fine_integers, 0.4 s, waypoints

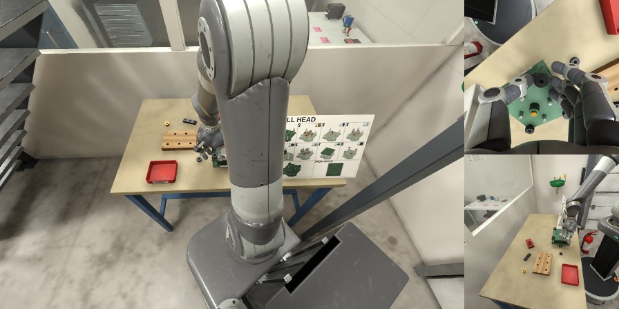R 424 -101 126, 0 0 -100, 94 33 0, 32, tips 0 -28 176, 30 26 178, 0 27 179, -30 26 178. Base. Head -36 55. Camera -2 114 795, 46 -34 -82, -59 -81 0
42402,-10060,12618,-18110,-25650,37,3168,0,-2804,17600,3034,2583,17817,0,2694,17856,-3034,2566,17836,0,0,0,-6294,9598

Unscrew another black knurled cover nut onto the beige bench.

42334,-10007,12692,-26726,-16458,35,3214,0,-2835,17626,3034,2592,17811,0,2744,17884,-3034,2520,17843,3,0,-4,-6291,9598
